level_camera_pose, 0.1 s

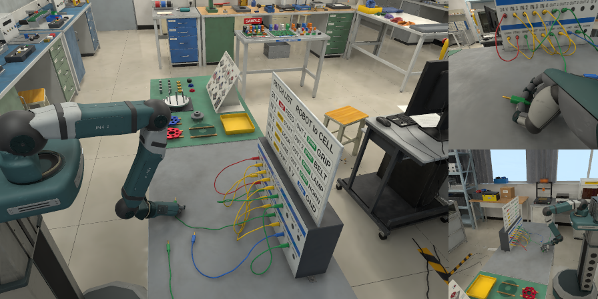R -193 892 831, 13 71 70, 98 0 -18, 1, tips 18 34 106, 20 57 108, 6 43 65. Base. Camera 889, 1 58 81, 100 -1 0
R452723458513571570598500482001t500500500i500500500m500500500 B500500500

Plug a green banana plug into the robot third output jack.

R452719458514568572598503479001t500509495i500492495m500501498
